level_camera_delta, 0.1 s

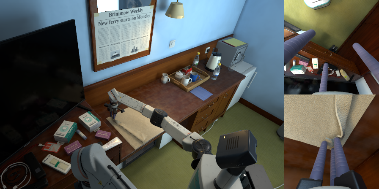R -139 1168 1132, -3 100 2, 32 2 -95, 24. L -100 724 287, 0 100 0, -7 0 -100, 116. Camera 1205, 6 62 78, 100 -9 0

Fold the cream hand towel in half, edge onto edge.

R499482499500500500521 L500500500
